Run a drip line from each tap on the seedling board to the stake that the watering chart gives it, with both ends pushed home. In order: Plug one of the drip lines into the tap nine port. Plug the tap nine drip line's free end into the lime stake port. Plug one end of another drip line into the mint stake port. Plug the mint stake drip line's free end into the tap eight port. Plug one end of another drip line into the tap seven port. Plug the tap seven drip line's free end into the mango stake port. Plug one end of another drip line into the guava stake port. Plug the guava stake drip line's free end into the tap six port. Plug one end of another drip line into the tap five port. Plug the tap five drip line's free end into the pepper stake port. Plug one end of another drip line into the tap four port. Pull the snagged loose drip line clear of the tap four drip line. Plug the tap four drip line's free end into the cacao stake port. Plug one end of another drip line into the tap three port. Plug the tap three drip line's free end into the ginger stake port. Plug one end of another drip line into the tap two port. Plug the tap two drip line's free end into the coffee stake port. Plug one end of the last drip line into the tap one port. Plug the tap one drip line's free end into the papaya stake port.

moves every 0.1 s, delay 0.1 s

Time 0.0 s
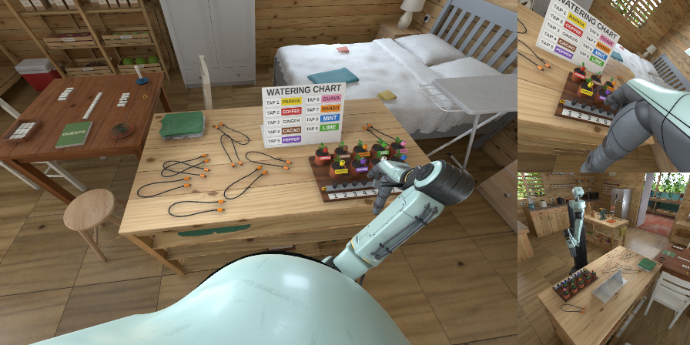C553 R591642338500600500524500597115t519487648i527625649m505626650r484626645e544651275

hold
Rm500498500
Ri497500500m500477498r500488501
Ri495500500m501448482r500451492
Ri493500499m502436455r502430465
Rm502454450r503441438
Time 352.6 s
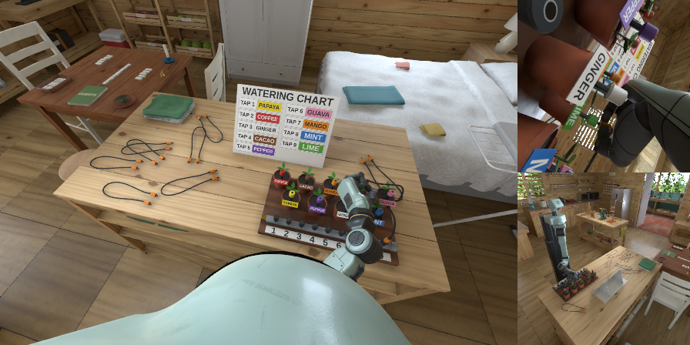C553 R589648351578516560439499580000t521541629i526567631m508554575r487551567e502667244

R499504500
R499505500
hold
hold
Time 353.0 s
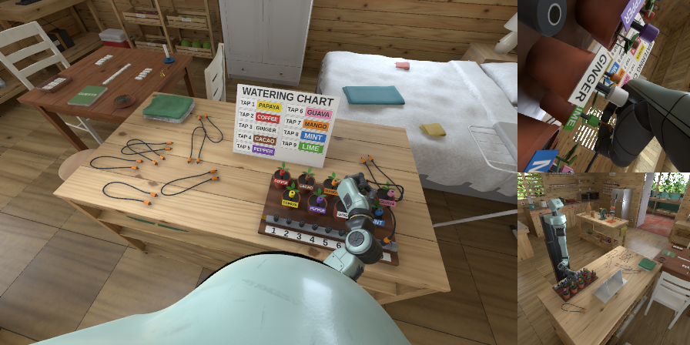C553 R589648351578516560439499580000t521541629i526567631m508554575r487551567e502667244

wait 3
Rt505511494
hold
hold
Rt502506497i500495497
R499503500t499500500i500499500
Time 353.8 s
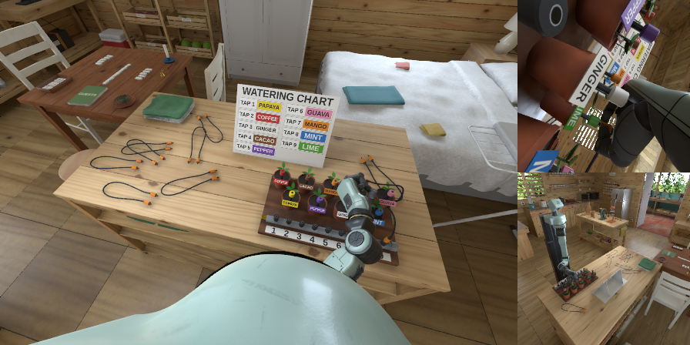C553 R589648351578516560439499580000t521541629i526567631m508554575r487551567e502667244

R499502500t500499500i500501500
R500500501
Rt501499500i500502500
R500499500t500499500i500502500
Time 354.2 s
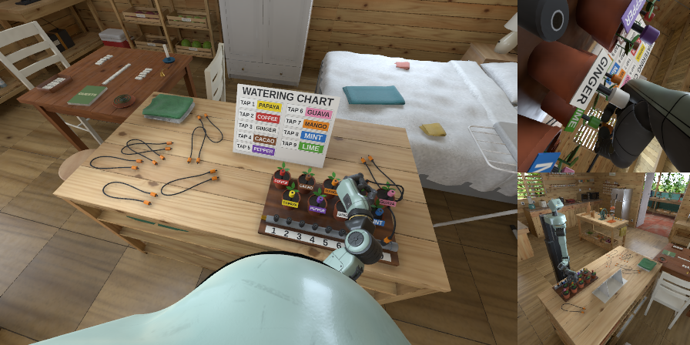C553 R589648351578517560439499579002t520540629i526568631m508554575r487551567e501667244

Rt500495500i500505500m500500501r500500501
Rt501491500i499509500m500499506r500498506
Rt501494500i498508500m500498509r500497508
Rt502499500m500498509r500497508
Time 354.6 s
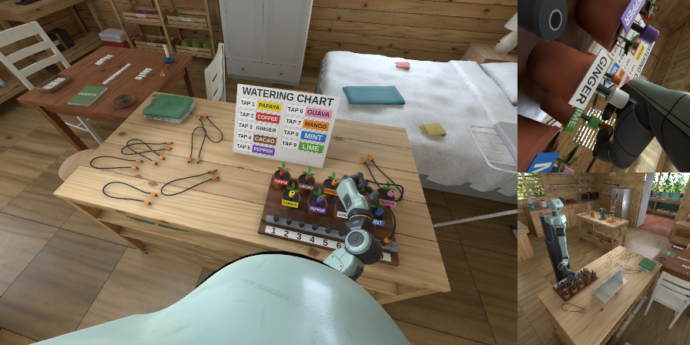C553 R589648351578517560439499580011t521533629i525575631m508553579r487550571e501667244

Rt501502500m500500507r500499506
Rm500501505r500500504
Rr500501503
R500499500500500501500r500500502
